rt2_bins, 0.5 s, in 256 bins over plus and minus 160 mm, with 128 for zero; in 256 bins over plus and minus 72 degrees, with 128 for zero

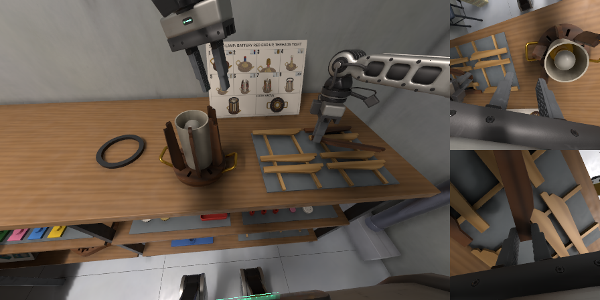R 459 -340 86, -20 2 -98, -88 43 19, 20. L 432 -13 284, -12 -24 -96, 46 85 -27, 36. Base. Head -5 48. Camera 118 -7 427, 67 -6 -74, -9 -100 0

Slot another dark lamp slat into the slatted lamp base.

0 117 157 142 124 143 95 255 104 116 139 113 136 159 171 128 128 128 128 128
